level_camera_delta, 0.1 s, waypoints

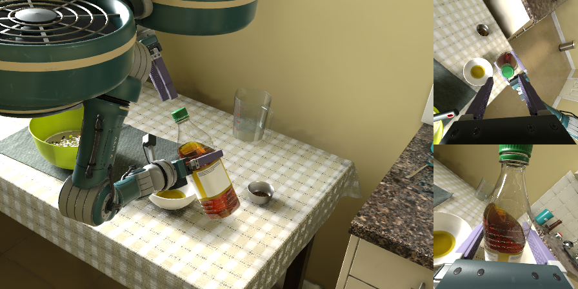R 44 729 1139, 62 14 77, 69 -57 -45, 76. L -56 590 1181, 48 82 -31, 34 -50 -79, 56. Camera 924, 5 52 85, 100 -10 0

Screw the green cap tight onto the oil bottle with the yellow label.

R506499489507507506490 L438476541500500500524
